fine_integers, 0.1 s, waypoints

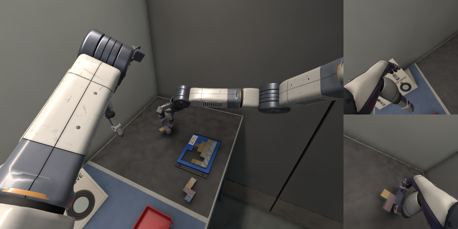R 650 -376 916, 0 0 -100, 91 -41 0, 38, tips 15 20 124, 23 73 125, 6 73 125, -10 41 57, -21 40 52. L 625 -21 1190, 0 0 -100, -100 0 0, 96, tips 15 12 123, 21 -106 124, 4 -106 125, -13 -107 122, -28 -104 102. Base. Camera 290 195 1481, 40 -69 -60, -89 -46 -6
64983,-37617,91614,26331,17076,-42,3758,1538,2006,12429,2317,7270,12531,595,7258,12507,-978,4149,5731,-2122,3977,5241,62501,-2124,119001,22208,-22205,-3,9600,1504,1196,12309,2111,-10564,12424,400,-10617,12531,-1255,-10692,12153,-2815,-10435,10223,0,0,0

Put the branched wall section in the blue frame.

63560,-36640,92041,24719,19413,-15,2313,1748,4713,11636,2220,5876,12196,585,5981,12107,-983,4198,5631,-2078,3977,5241,62463,-2134,119053,22216,-22211,-2,9600,1502,1196,12309,2111,-10564,12424,400,-10617,12531,-1256,-10692,12153,-2816,-10435,10223,1,-55,-4
